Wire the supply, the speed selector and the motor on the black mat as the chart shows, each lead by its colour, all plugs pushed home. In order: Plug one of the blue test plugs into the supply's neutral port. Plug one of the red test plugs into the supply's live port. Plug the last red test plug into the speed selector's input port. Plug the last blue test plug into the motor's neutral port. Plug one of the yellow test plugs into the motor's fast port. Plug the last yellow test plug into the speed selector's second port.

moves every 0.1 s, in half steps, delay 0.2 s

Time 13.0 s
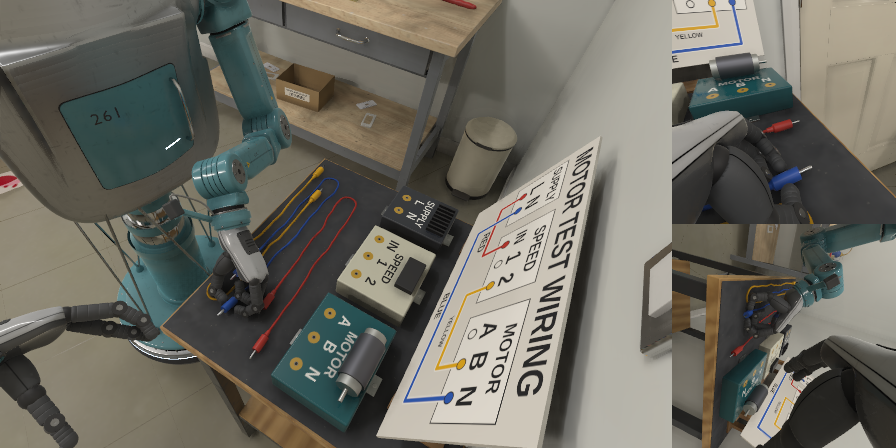C551 R445612281581550469536501593096t515488623i521606624m504606625e335560288 L465649321469581450415500553007t518469606i518439608m506457574e470637426

hold
L499504499i500505500
L499498499i500505500
L497490500i500505500
L499480501t500495499i501504498m500500499
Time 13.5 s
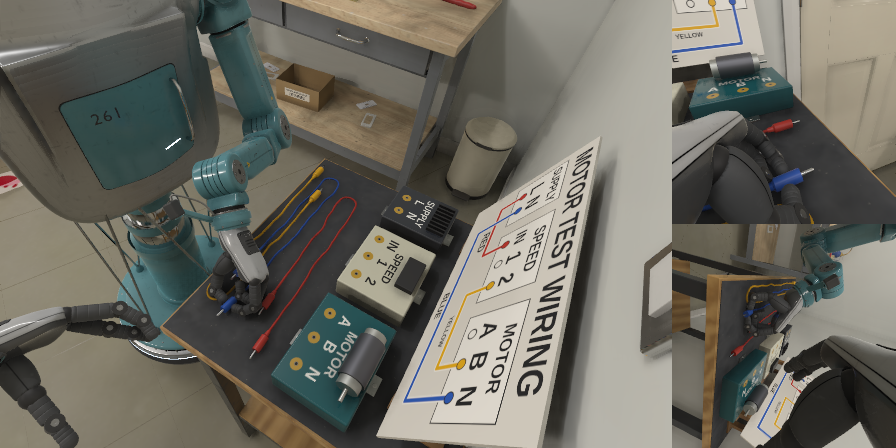C551 R445612281581550469536501593096t515488623i521606624m504606625e335560288 L466649321469581450415500553005t518471606i519445608m506457574e470637426

L500472500t500490497i501507495m500500497
L500470497t500493497i501505496e509492486
L499474499m500500497e509492489
L500482500m500500497
L500490500m500500497
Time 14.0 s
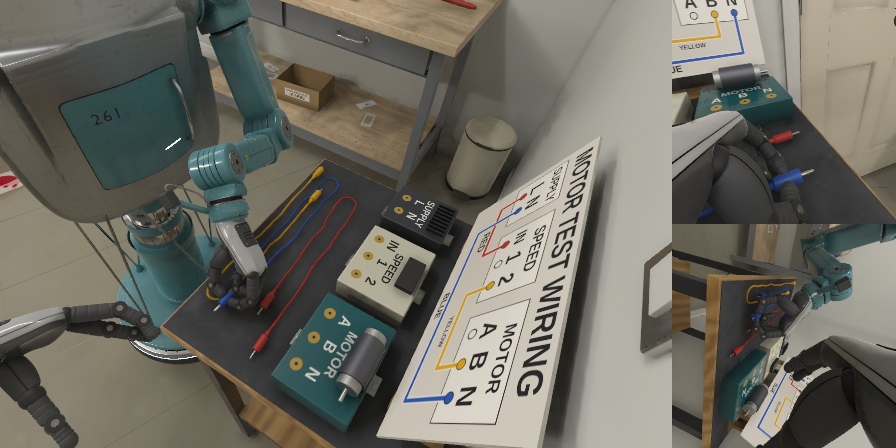C551 R445612281581550469536501593096t515488623i521606624m504606625e335560288 L465643321469581450415500553001t518467606i519445608m506457571e471636423

hold
Lt500497498m500500497
hold
hold
L510494508502504493500m500500497
L522486515505508485500t500496497i502508495
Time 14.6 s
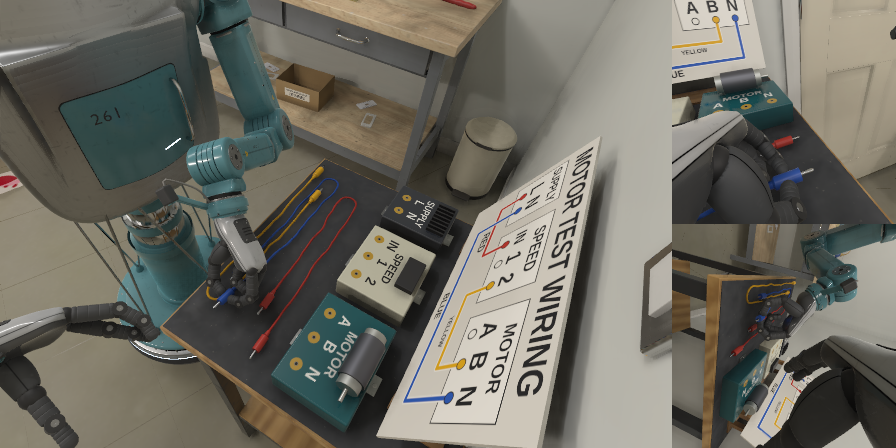C551 R445612281581550469536501593096t515488623i521606624m504606625e335560288 L465641321469581450415500553001t518466606i518444609m506456566e472636423

L534474526507516472500
L545464535509524462500m500499498
L553460541509528457500
L559458544509530454500
L560458545511530452500e576452536
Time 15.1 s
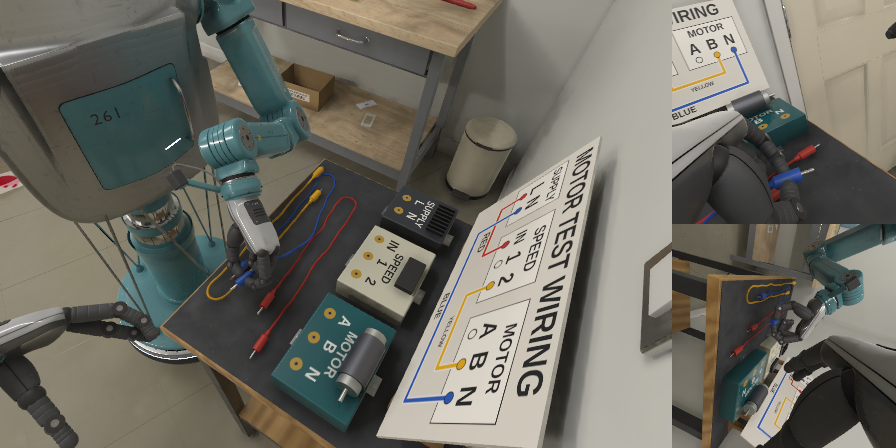C551 R445612281581550469536501593096t515488623i521606624m504606625e335560288 L476634328486590459428519567002t518466606i520444608m506456563e484631427

L560458545512528454500e575448540
L559458547512528454500
L559458547511528452500
L560464545511530452500
L563474545512530454500
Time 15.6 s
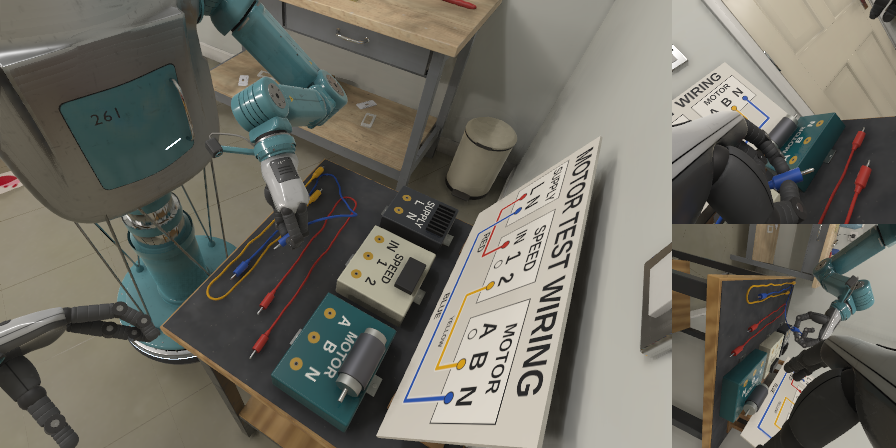C551 R445612281581550469536501593096t515488623i521606624m504606625e335560288 L495622342521592468466537586002t518466606i520444608m506455563e503617439

L567488547512528454500
L570500544511528452500t500495497i501509495
L569508543509530454500
L566512543510530455500
L567512544511528452500t500494496i501510494
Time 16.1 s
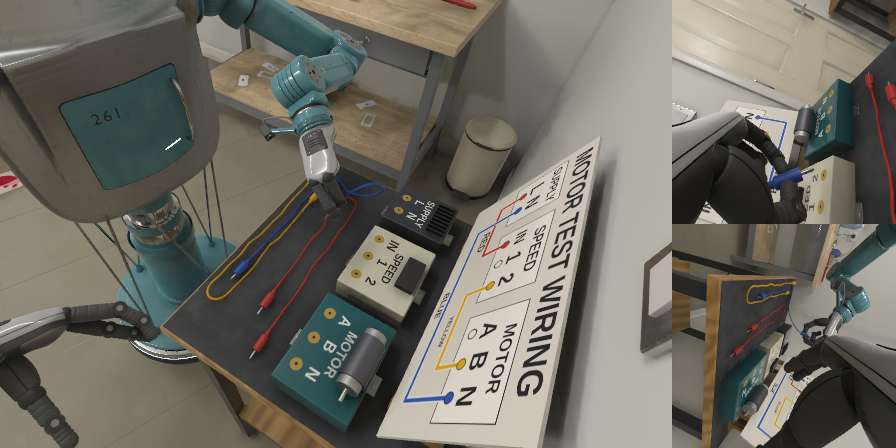C551 R445612281581550469536501593096t515488623i521606624m504606625e335560288 L514620354551579467508534594002t518466606i519444608m506455562e511604460

L569512546511528452500t500496497i501508495
L570510547512528454500i501508496
L569506546510528455500
L562510538509526459500
L551520529506520468500
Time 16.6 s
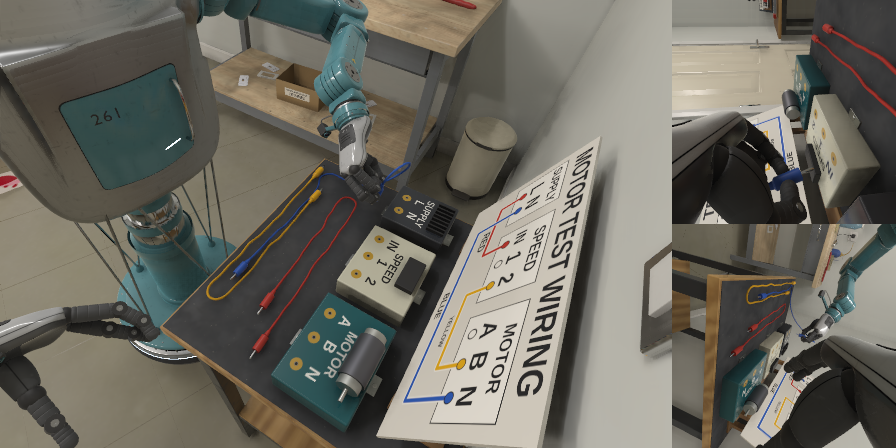C551 R445612281581550469536501593096t515488623i521606624m504606625e335560288 L534621366571556457543513589002t519466606i519444608m506455562e510591478

L535528514504512480500
L521532502503506492500
L510528496
L504520496
L501512499
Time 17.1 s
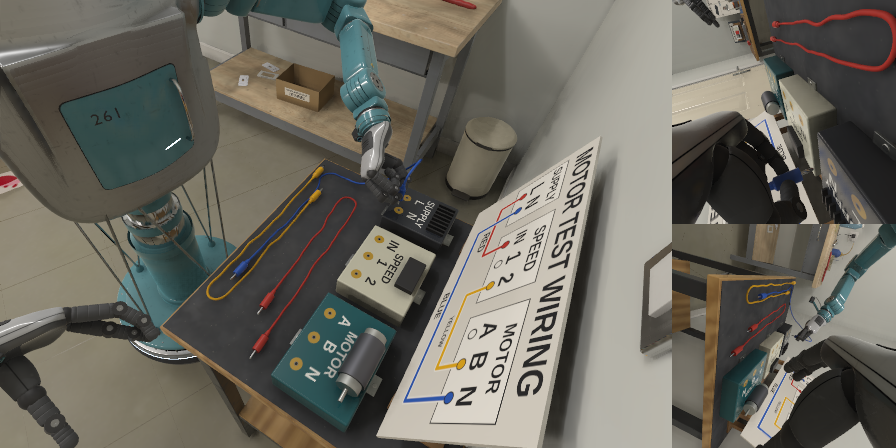C551 R445612281581550469536501593096t515488623i521606624m504606625e335560288 L541628368574548453552505585002t519466606i519444608m506455562e509590481

hold
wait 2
L503500500
L504504502
L504506502
L500506500
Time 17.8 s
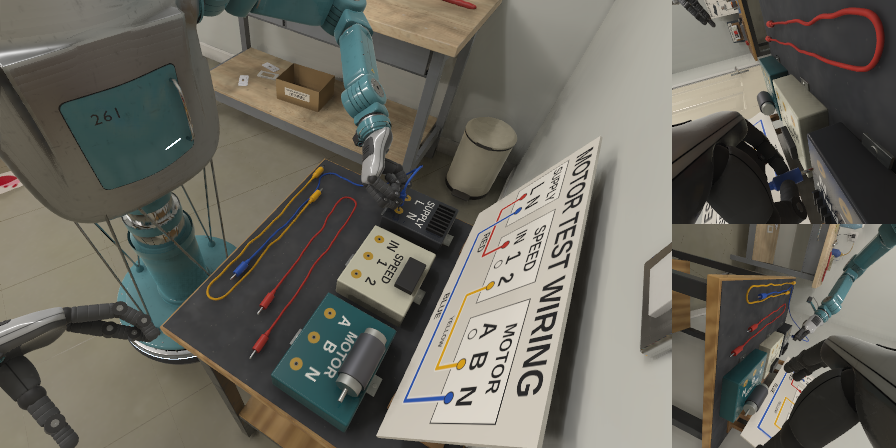C551 R445612281581550469536501593096t515488623i521606624m504606625e335560288 L541629368574548453551505586002t519466606i519444608m506455562e509591481

L499506499
L500508500
L501508499499500499500
L501508499
Li502509495
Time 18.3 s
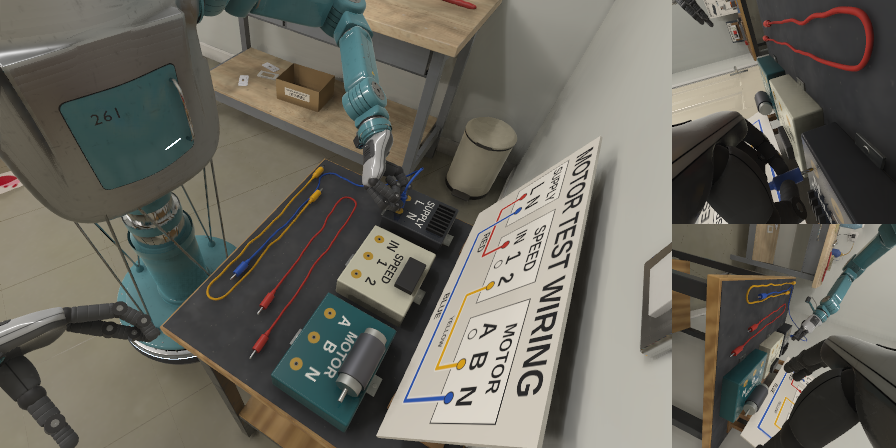C551 R445612281581550469536501593096t515488623i521606624m504606625e335560288 L542631368574548453551505586002t519466606i519444608m506455562e509592480

Lt500494497i502510494
Lt500492496i502511493
Lt501491495i503513492
Lt501489494i502514491
Lt501488493i500515490
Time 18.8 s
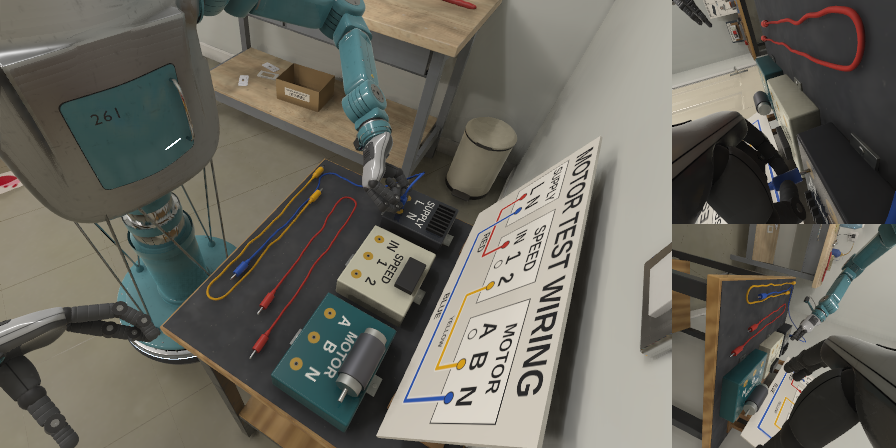C551 R445612281581550469536501593096t515488623i521606624m504606625e335560288 L541632368574547452552505585002t518466607i521444608m506455562e509593480

Lt501491495i502512493m500499500
R500500500 Lt501495496i501508495
L501506501t501496497i501507496
L501512501
L501518501i502508496
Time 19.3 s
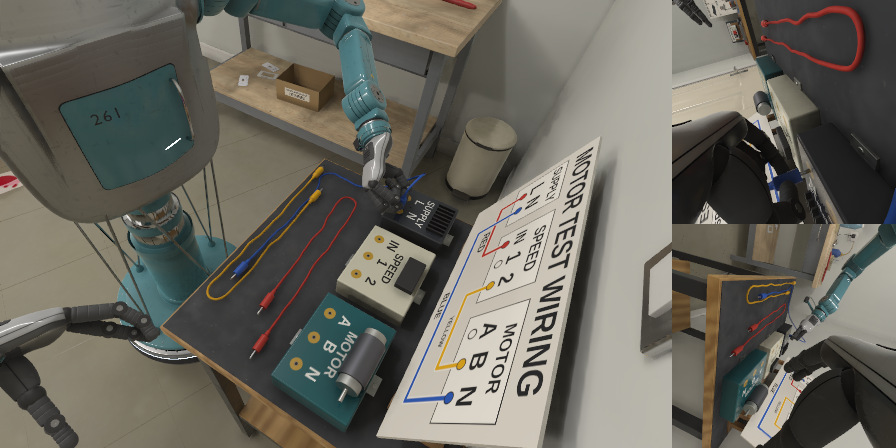C551 R445612281581550469536501593096t515488623i521606624m504606625e335560288 L542632368574547452552505586002t517466606i519445608m506455562e509593480

L501520499t501494496i502510494
L501526499t501492496i501511494
L501530499t502491495i501512493
L501530499t504490495i499514491
Lt504489494
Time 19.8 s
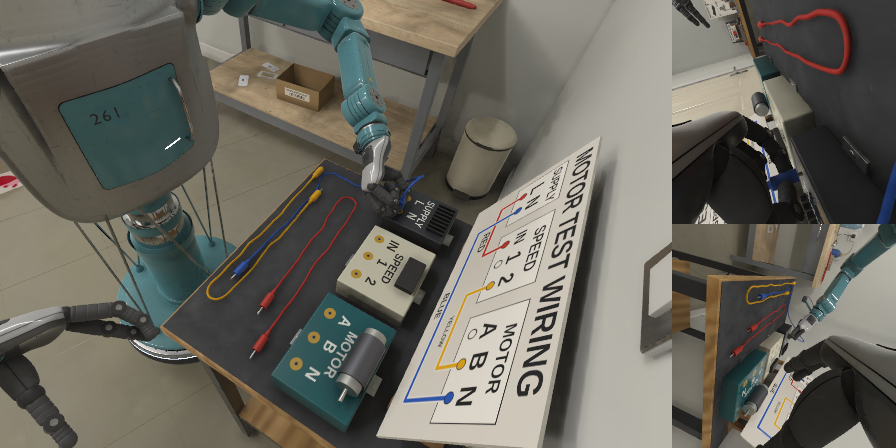C551 R445612281581550469536501593096t515488623i521606624m504606625e335560288 L542635368575546452552505585001t515465605i523444608m506455562e508595480

L501512499i502514492
L500498500
L500494500
hold
Lt501492495i501511494
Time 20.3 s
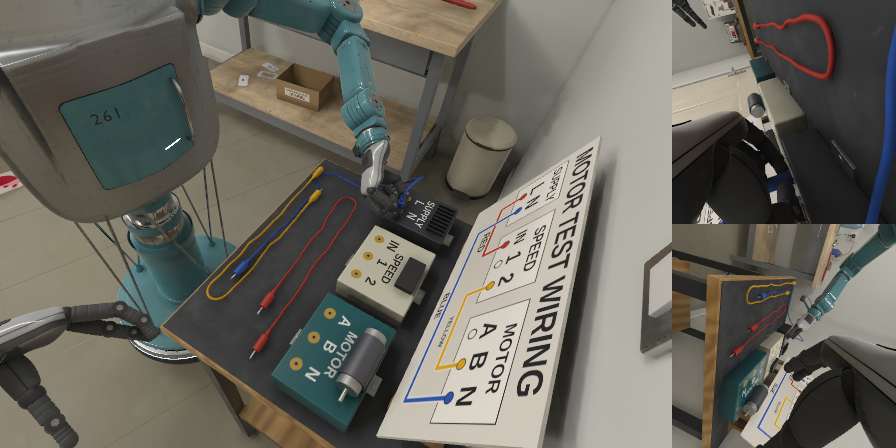C551 R445612281581550469536501593096t515488623i521606624m504606625e335560288 L542636368574548453551505586001t516466606i519445608m506455562e508595480

Lt501494496i501509495
Lt500495496i499508495
Lt499494497
Lt500497498i500504498
Lt501500500i504501500
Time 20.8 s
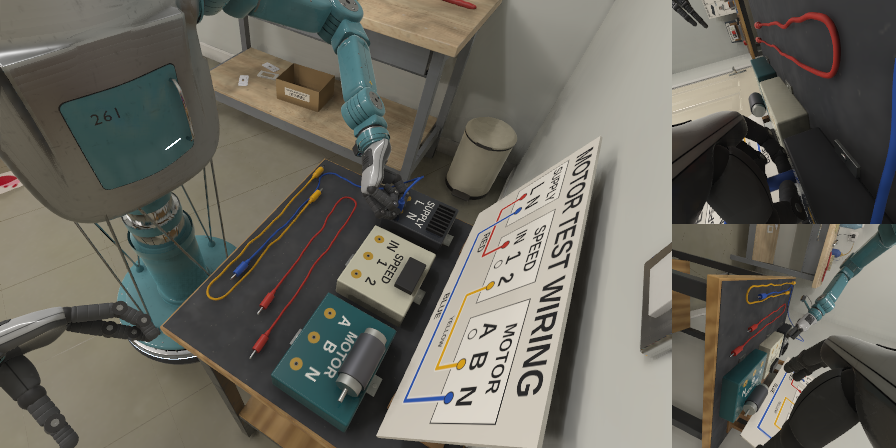C551 R445612281581550469536501593096t515488623i521606624m504606625e335560288 L542636368574547453551505586002t517466606i519444608m506455562e508595480

Lt501501500i504500500
Lt501502500i503499500
Lt500503500i501498500
Lt500504500i501496500m500500501
Lt500507501i499490500m500501505
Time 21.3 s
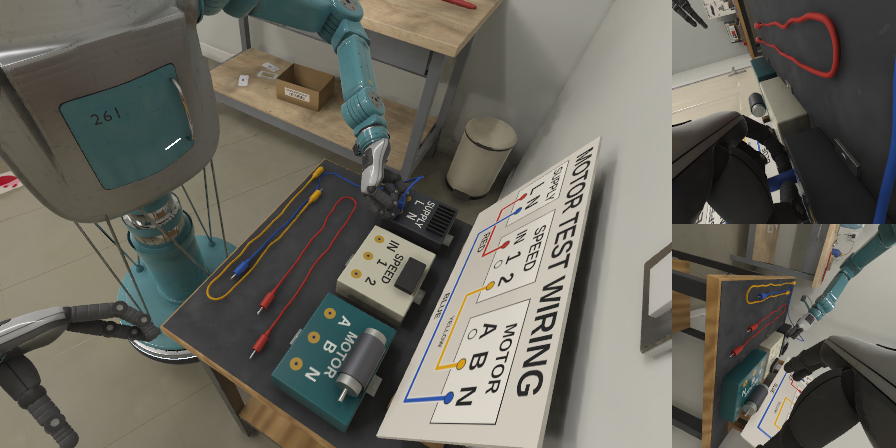C551 R445612281581550469536501593096t515488623i521606624m504606625e335560288 L542636368574547452552505586005t518468607i523443609m506455562e508595480

Lt499505500i495490499m500501506
Lt500501500i495492499m500500506
Lt500497499i496499499m500500506
L499498501i498502500m500501505
L494494503m500501504
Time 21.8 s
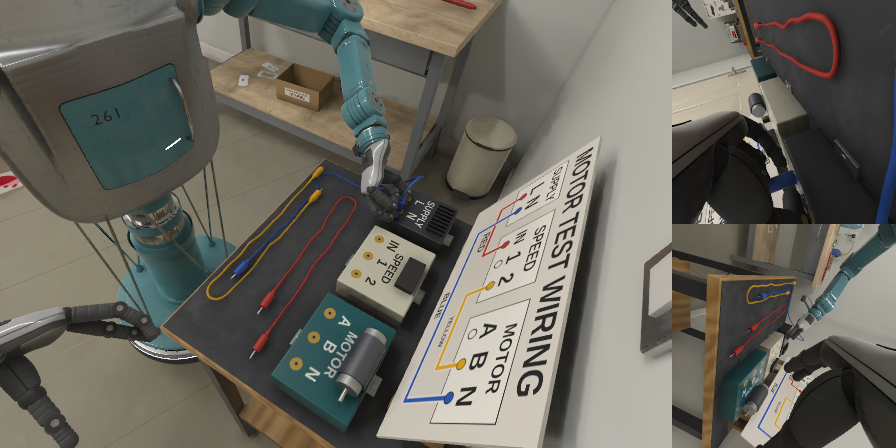C551 R445612281581550469536501593096t515488623i521606624m504606625e335560288 L542636368574547453551505586015t518473607i518432608m506455570e508595480

L485486511i500502500m500501503
L475478517m500500501
L465470513500496506500
L457466501497492514500e500486508
L451466485493484525500
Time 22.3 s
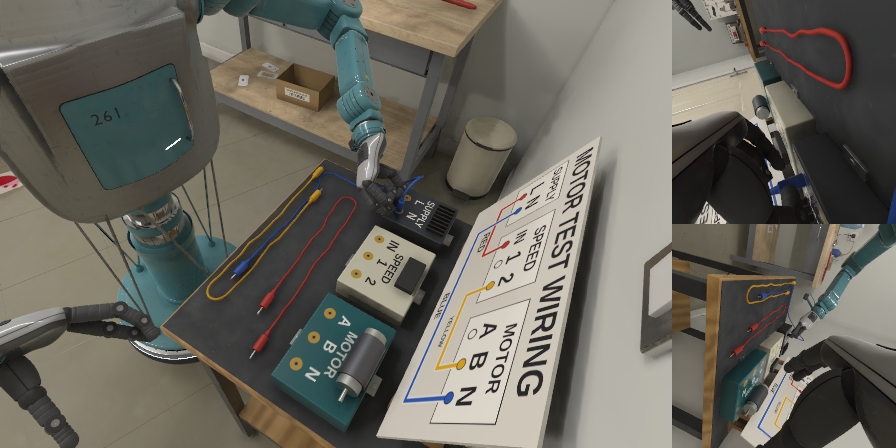C551 R445612281581550469536501593096t515488623i521606624m504606625e335560288 L536631371574548453550506586010t518471606i517435608m506457574e507593484

L446470471491476538500
L444474462488472546500
L444474459487470548500
L442474458488468549500
L444472456488468549500
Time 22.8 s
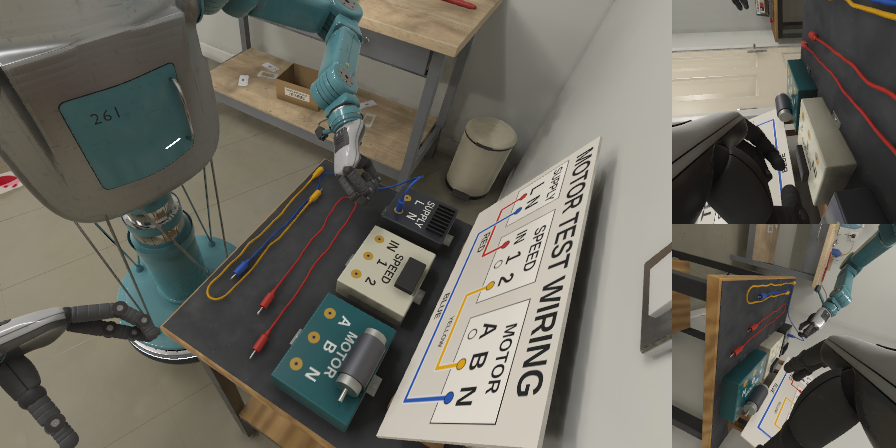C551 R445612281581550469536501593096t515488623i521606624m504606625e335560288 L523625365564566462528525592011t518471606i517435608m506457574e508599476

L444472456487468548500
L445476458488470546500
L448486458488470546500
L450498454488468549500
L453514451488468549500e468546421
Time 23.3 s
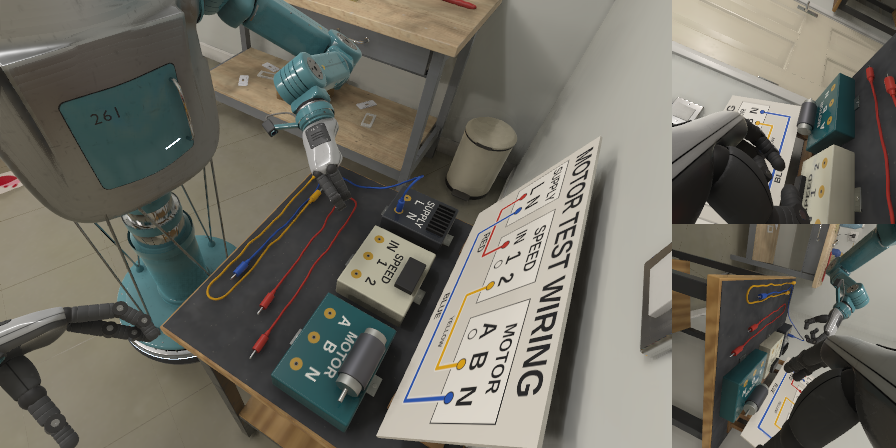C551 R445612281581550469536501593096t515488623i521606624m504606625e335560288 L507619354539587469486539591011t518471606i517435608m506456574e506613454

L457528450487470548500
L461536452487470548500
L462536453488468546500
L462536453488468546500
L462534453487470548500
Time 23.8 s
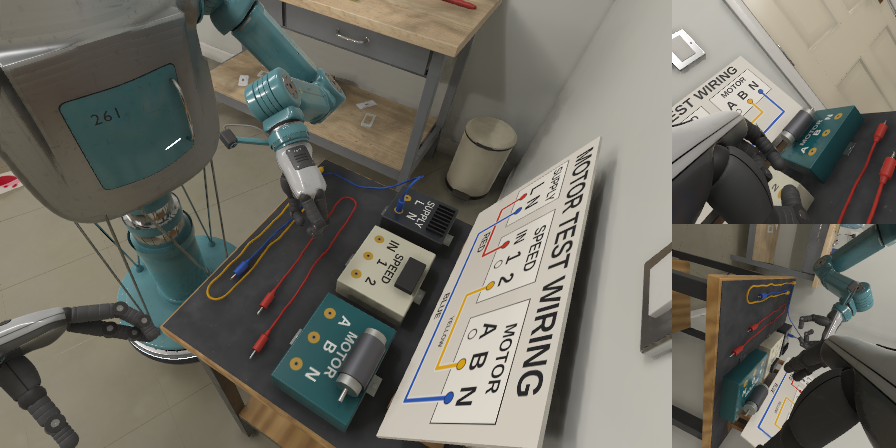C551 R445612281581550469536501593096t515488623i521606624m504606625e335560288 L494625341506593465443532576011t518471606i517435608m506456574e494625436

L462534453487470548500e444530462
L464536452488470546500e459518467
L468542459490474539500e475508479
L474546469492482527500e489504494
L485542481495490515500e494504503
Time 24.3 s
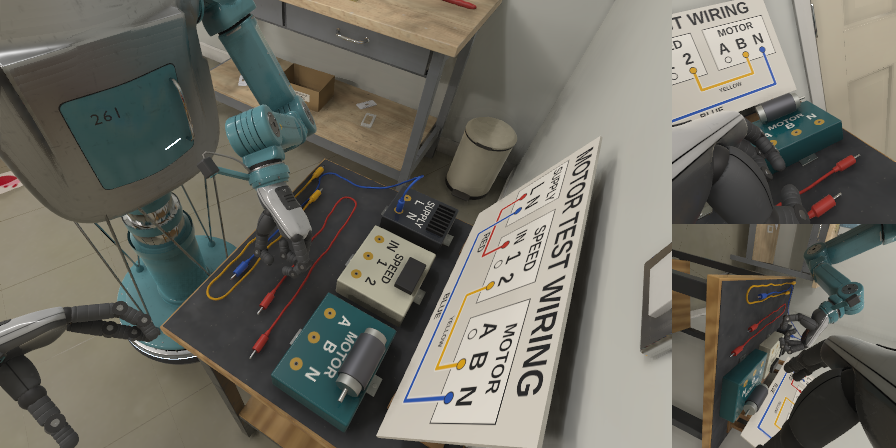C551 R445612281581550469536501593096t515488623i521606624m504606625e335560288 L483634327478585453415508553011t518471606i517435608m506456574e482632426

L496530493498496507500e495504507
L499518499499498501500e497504506
L500508500
L501502501500500500500
hold
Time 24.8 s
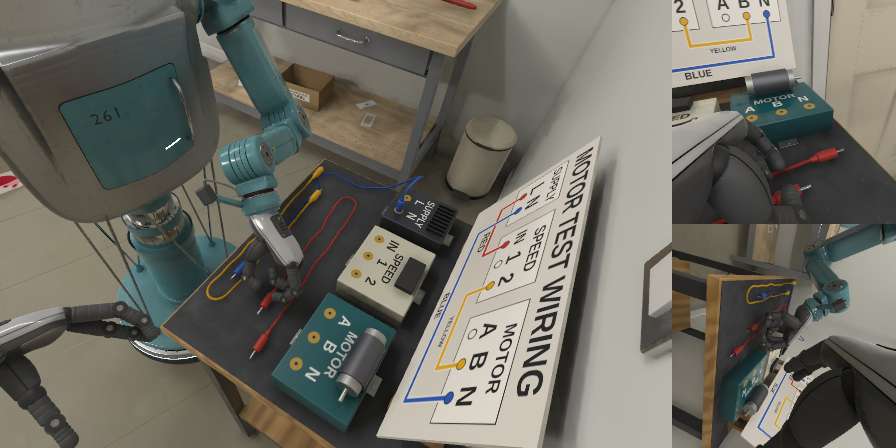C551 R445612281581550469536501593096t515488623i521606624m504606625e335560288 L480643324473581448411500546011t518471606i517435608m506456574e481633427

hold
L501504499
L501514499
L501522499
L501526501
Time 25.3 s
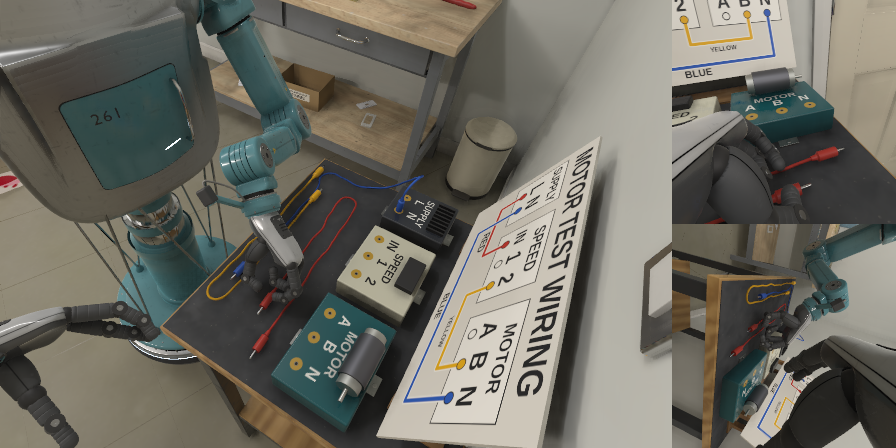C551 R445612281581550469536501593096t515488623i521606624m504606625e335560288 L480643324473581448411500546011t518471606i517435608m506456574e480633428

L501526501
L500520500
L500512500
hold
hold
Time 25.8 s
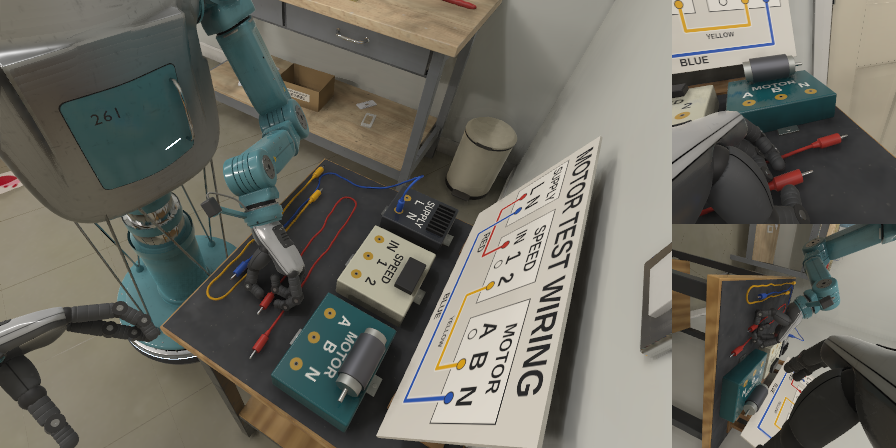C551 R445612281581550469536501593096t515488623i521606624m504606625e335560288 L480649324473581448411500547010t518471606i518435608m506456574e479634430

hold
Lt500499500i500502500
Lt500496500i500505500
hold
Lt500496500i501505500
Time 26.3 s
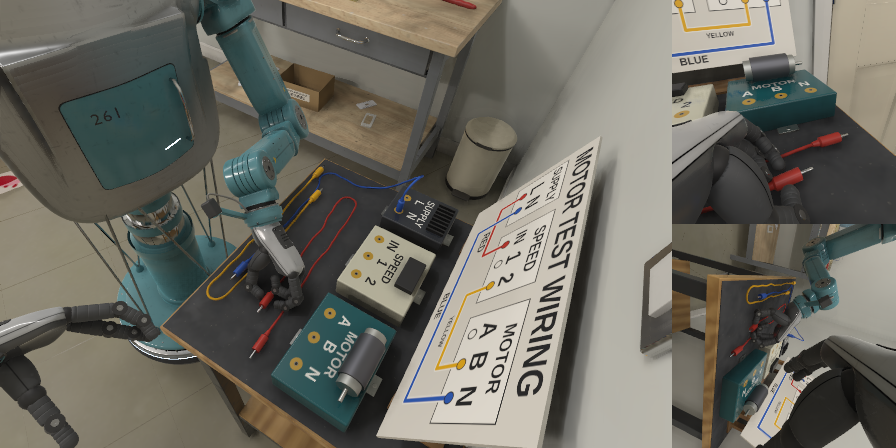C551 R445612281581550469536501593096t515488623i521606624m504606625e335560288 L481649324473581448411501546009t518470606i518436608m506456574e479634430

Li501506499
Lt500503500
Li501506500
hold
Li501505500
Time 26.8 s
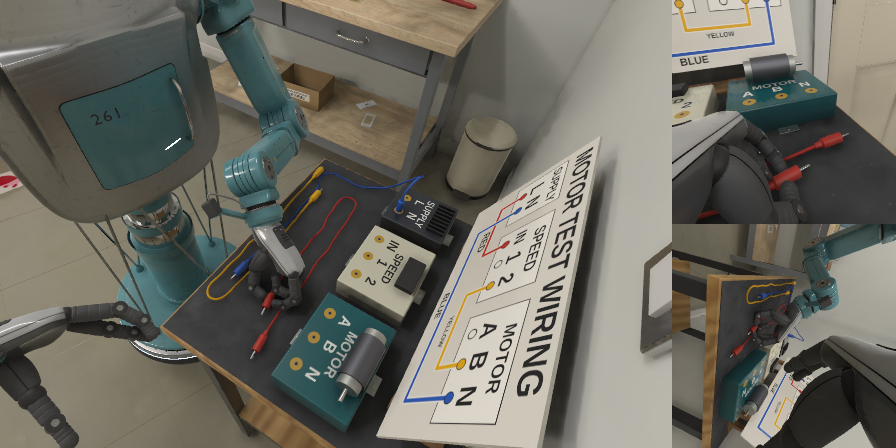C551 R445612281581550469536501593096t515488623i521606624m504606625e335560288 L481649324473581448411501546005t518468606i518441608m507456574e479634430

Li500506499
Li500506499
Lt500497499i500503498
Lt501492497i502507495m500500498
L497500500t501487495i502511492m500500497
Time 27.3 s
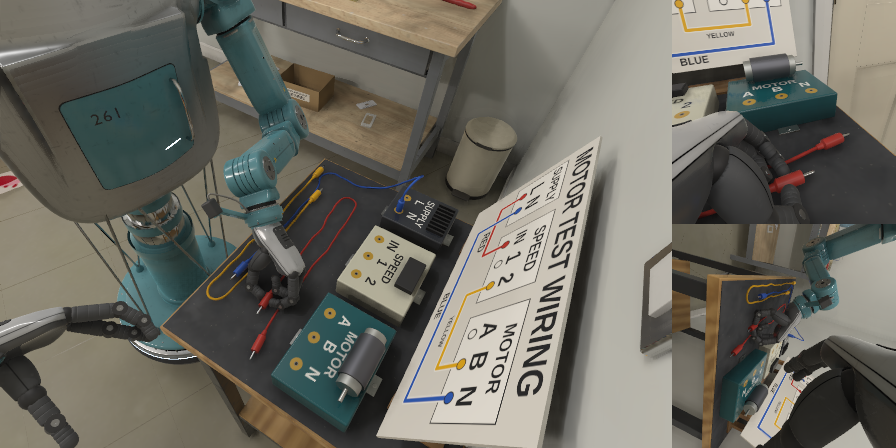C551 R445612281581550469536501593096t515488623i521606624m504606625e335560288 L481649323473581448411501546005t518470606i519445609m507456574e479634430

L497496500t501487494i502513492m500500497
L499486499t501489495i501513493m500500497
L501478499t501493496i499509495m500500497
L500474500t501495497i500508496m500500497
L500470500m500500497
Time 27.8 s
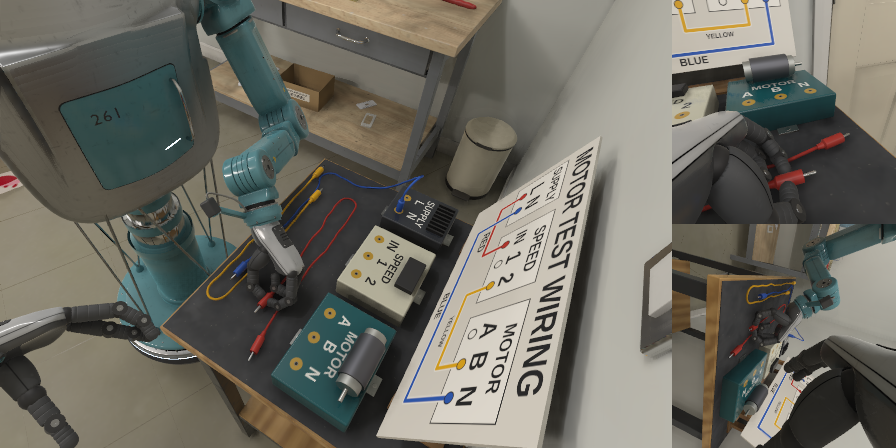C551 R445612281581550469536501593096t515488623i521606624m504606625e335560288 L480647324473581448411500547001t517467607i519445609m507456570e480634429

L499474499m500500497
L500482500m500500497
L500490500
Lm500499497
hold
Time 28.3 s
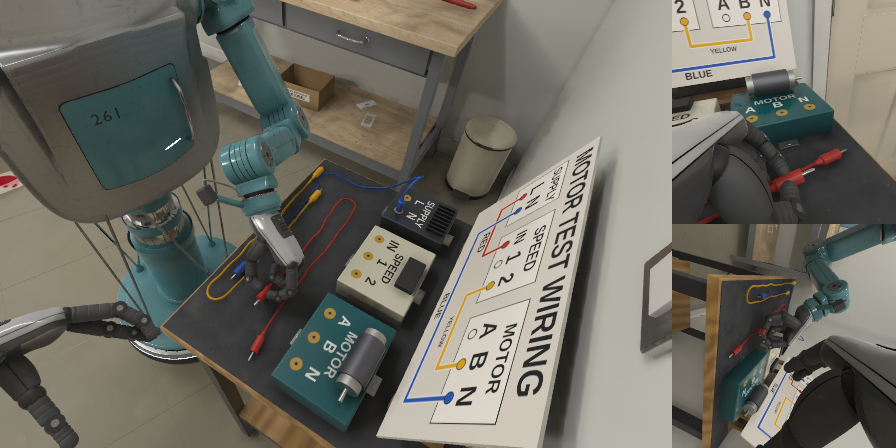C551 R445612281581550469536501593096t515488623i521606624m504606625e335560288 L480641324473581448411500546001t518467607i519445609m507456565e480633427

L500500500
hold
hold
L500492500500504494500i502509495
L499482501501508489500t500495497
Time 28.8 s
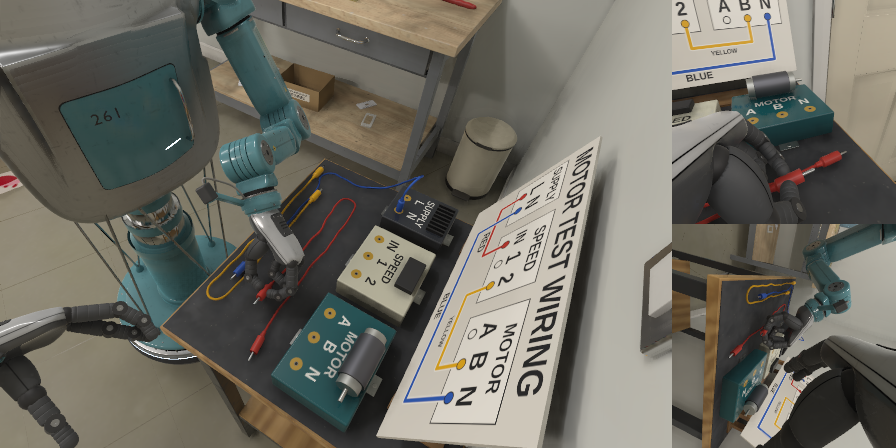C551 R445612281581550469536501593096t515488623i521606624m504606625e335560288 L480641323473581448411500546002t518466607i519445609m507455563e480633427

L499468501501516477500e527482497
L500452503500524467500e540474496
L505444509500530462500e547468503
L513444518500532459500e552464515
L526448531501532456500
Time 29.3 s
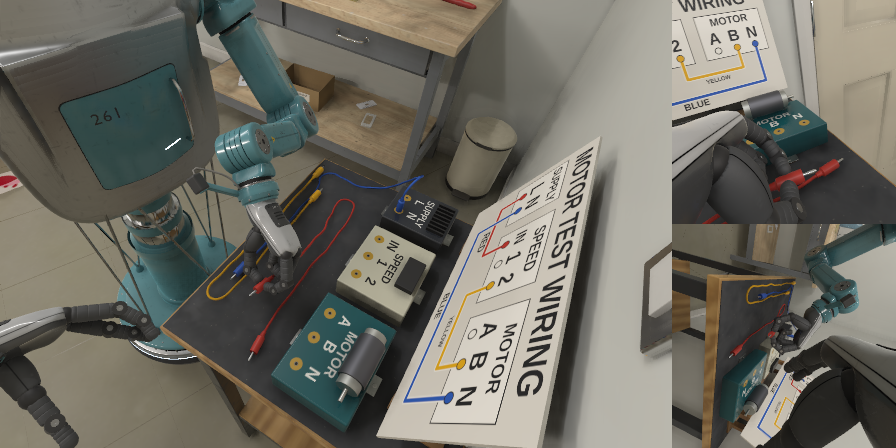C551 R445612281581550469536501593096t515488623i521606624m504606625e335560288 L481633324482586451421517559002t518466607i521445609m507455563e488628426

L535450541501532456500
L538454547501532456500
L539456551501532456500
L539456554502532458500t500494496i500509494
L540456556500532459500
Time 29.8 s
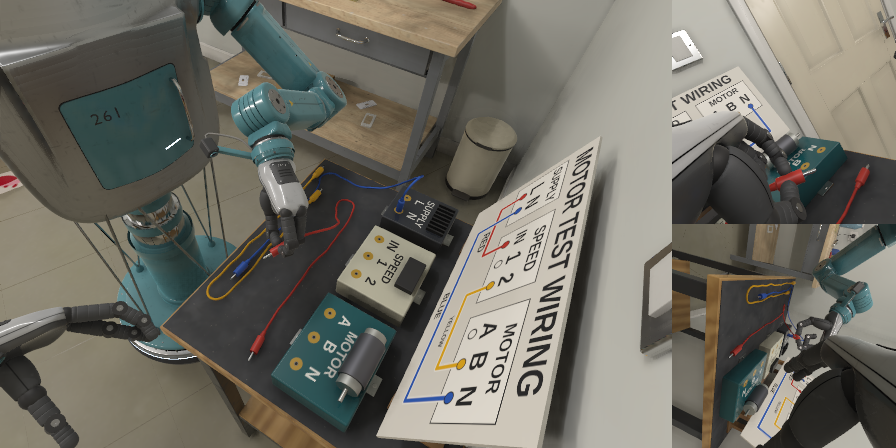C551 R445612281581550469536501593096t515488623i521606624m504606625e335560288 L491618336507588454459545579002t518467607i521445610m507455563e503616440

L540458556500532459500
L539462557501532456500
L541468557501532456500
L544476554502532458500t501493496i501510494
L550488549502532458500t501491495i501512493
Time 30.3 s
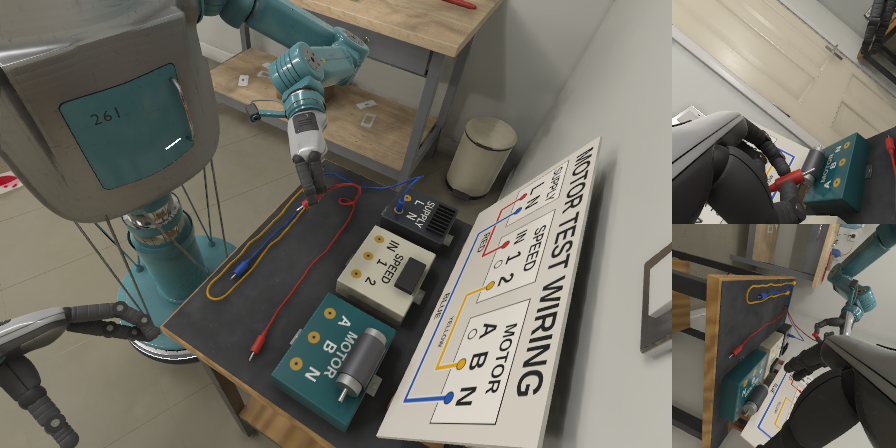C551 R445612281581550469536501593096t515488623i521606624m504606625e335560288 L501608349526582449500552585002t518466607i519445609m507455563e512599463

L556500544502532458500t501490494i502513491
L554504538500530462500t501488493i502514490
L547504533500526467500e494438544
L543506529500522470500t501493495i501510493e494444532
L540506526500518473500t501495497i502509495e493462522
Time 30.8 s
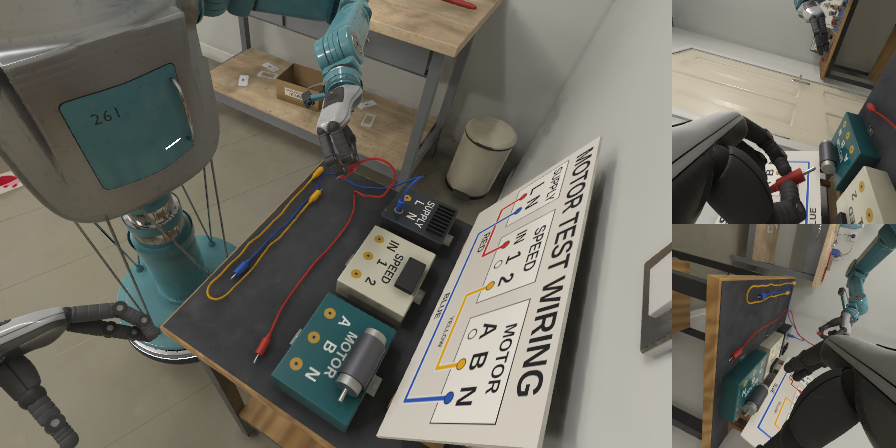C551 R445612281581550469536501593096t515488623i521606624m504606625e335560288 L516606362540569440545542578002t518466607i519445609m507455563e511581481

L536508521501516477500
L532508520501514480500
L530506518501514480500
L537508523501518475500
L551512532500526467500
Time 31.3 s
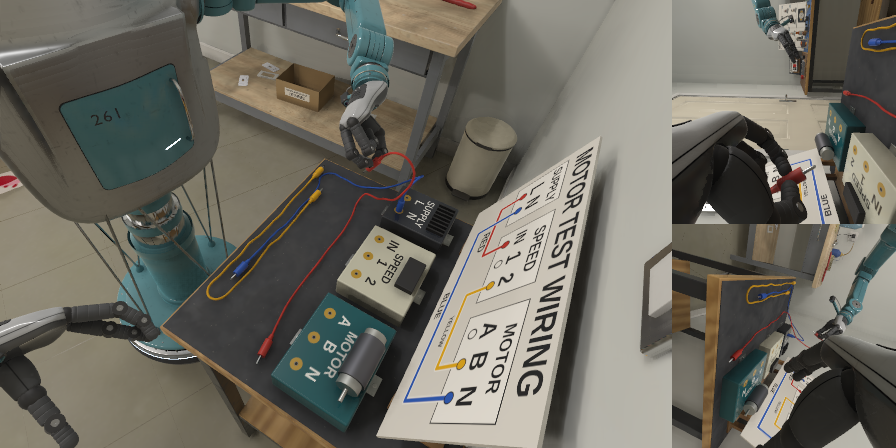C551 R445612281581550469536501593096t515488623i521606624m504606625e335560288 L525607367545561434562532571002t519467607i521445609m507455563e509577486

L561516537500530462500e493530504
L562522532499530460500e497532494
L554538524499524466500t500493495i499510493e502528487
L541562512500516476500t500494496i499509494
L525576504501508486500
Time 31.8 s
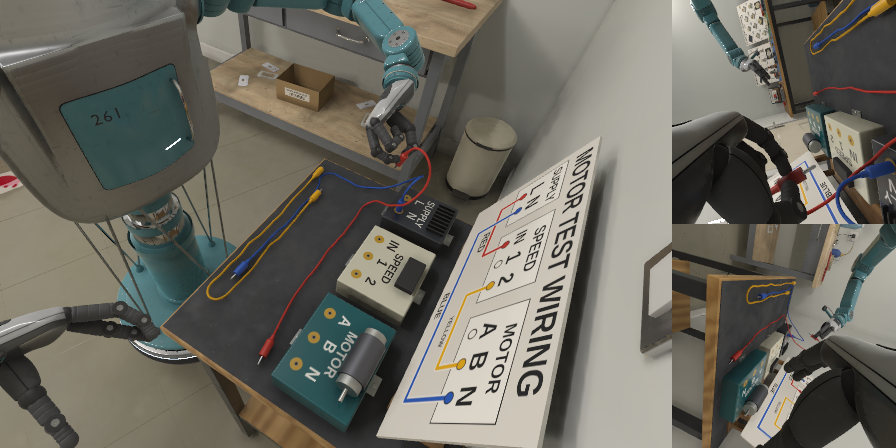C551 R445612281581550469536501593096t515488623i521606624m504606625e335560288 L540611375544546423584509554002t519467607i521445609m507455563e508584486

L513572502e495544486
L506554503e492540491
L503534503501500499500t500493496i502510494e493526495
L501516501
hold
